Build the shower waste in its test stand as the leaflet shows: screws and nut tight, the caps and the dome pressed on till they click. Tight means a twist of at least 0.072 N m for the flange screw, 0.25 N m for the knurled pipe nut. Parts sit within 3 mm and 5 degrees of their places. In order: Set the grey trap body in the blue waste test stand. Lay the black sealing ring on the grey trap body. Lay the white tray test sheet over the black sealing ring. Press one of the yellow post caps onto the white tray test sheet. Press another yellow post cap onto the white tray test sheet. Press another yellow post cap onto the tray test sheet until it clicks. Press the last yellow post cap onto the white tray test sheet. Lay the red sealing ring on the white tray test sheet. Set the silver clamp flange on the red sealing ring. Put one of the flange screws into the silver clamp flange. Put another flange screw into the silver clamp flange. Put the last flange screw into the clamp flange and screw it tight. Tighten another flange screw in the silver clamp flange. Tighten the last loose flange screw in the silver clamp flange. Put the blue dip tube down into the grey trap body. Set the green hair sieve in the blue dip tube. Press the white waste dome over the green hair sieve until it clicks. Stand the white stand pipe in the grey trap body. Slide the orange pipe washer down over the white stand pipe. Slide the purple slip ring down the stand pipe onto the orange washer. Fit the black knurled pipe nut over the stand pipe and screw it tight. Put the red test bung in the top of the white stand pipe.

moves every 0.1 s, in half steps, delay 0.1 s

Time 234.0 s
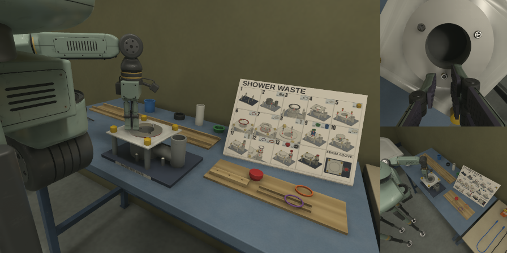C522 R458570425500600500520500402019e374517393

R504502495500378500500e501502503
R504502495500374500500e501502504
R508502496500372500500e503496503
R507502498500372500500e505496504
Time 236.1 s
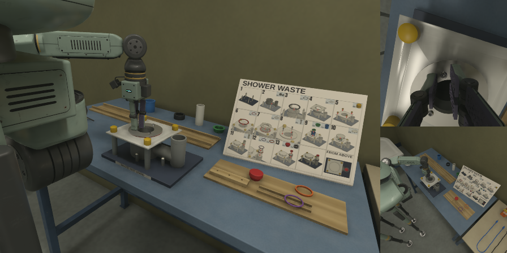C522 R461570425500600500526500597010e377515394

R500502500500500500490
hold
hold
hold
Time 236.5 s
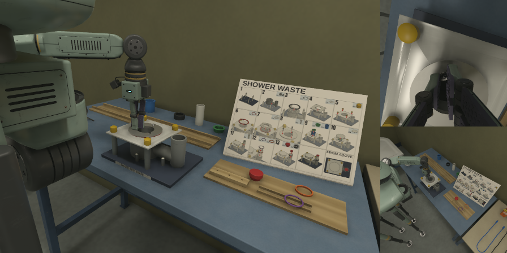C522 R461570425500600500525500597007e377515394

hold
hold
R500502500500510500500
R499502497500552500500
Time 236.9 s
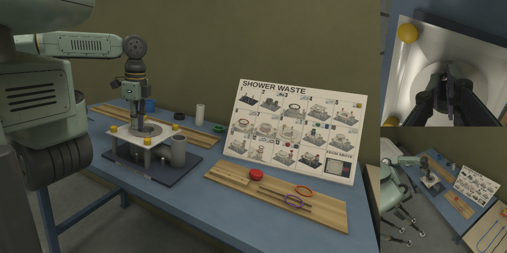C522 R461570425500600500528500596007e377515394

R497502495500596500500
R496502494500622500500e493570534
R495502496500626500500e495562528
R494502498500626500500e496538513
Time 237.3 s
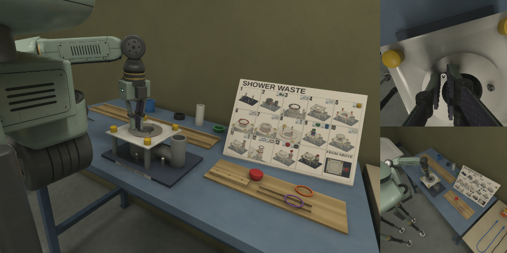C522 R461570424500600500580500559007e375524398

R494502498500626500500e495506496
R494502500500628500500e496508499
R493502502500626500500e496508499
R495502503500626500500e497498495
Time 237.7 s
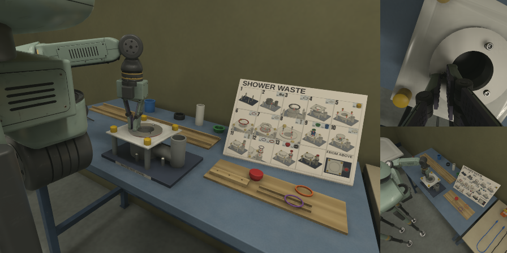C522 R459570424500600500597500474007e374528399

R496502505500624500500e497498495
R496502505500626500500e498504499
R498502506500624500500e499496497
R500502506500624500500e501492498
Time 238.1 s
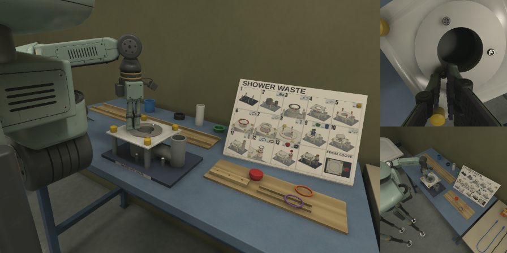C522 R458570425500600500541500409007e374529399

R502502507500626500500e505500504
R504502508500626500500e504496501
R506502506500624500500e504488499
R507502504500626500500e504500506
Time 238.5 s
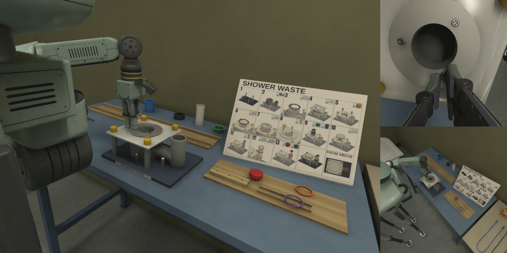C522 R458570426500600500454500411007e374528399

R507502504500628500500e504500506
R508502503500626500500e506500506
R508502501500626500500e506504508
R509502499500624500500e504500506
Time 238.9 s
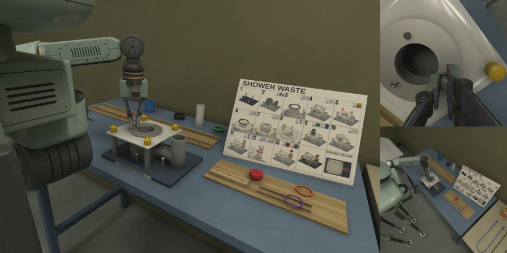C522 R459570427500600500400500491007e375527400

R509502499500626500500e506506508
R508502496500626500500e505498504
R508502496498616499500e503512509
R503502497500574500500
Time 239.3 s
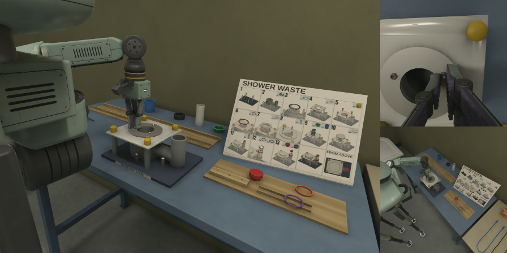C522 R461570427500600500430500571007e376528401

R503502499500530500514
R500502500500506500512
R500502500
hold
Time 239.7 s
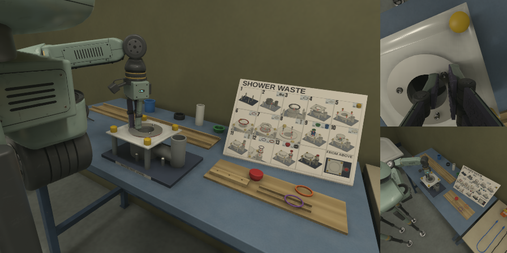C522 R461570426500600500441500580016e377529402

hold
hold
R499502504500452500500
R496500505500406500500e496456475
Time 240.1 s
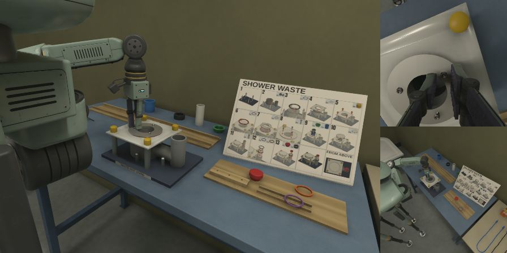C522 R461570426500600500439500579019e377529402

R494500504500384500500
R493500502500382500500
R493500502500382500500e495470477
R492500499500382500500e495484484
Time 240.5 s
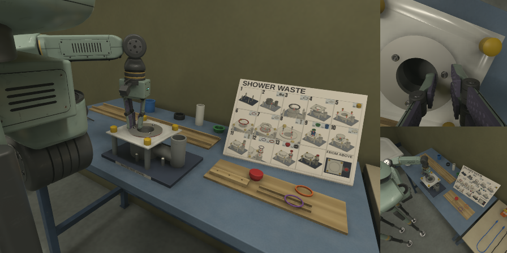C522 R460570427499600500401499510019e376520397

R494502500501384498500e492500491
R492502497500386500500e492510497
R493502496500386500500e495504496
R496502494500386500500e496500494
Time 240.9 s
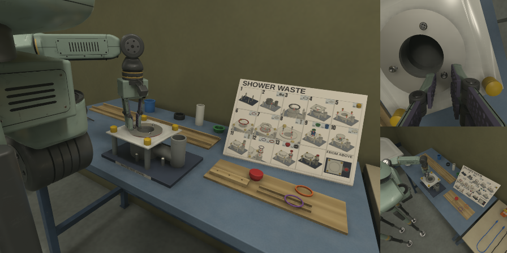C522 R459570426500600500433500426019e375519394

R497502495500386500500e496498494
R498502493500386500500e498494493
R500502494500384500500e499498497
R501502492500384500500e497506501
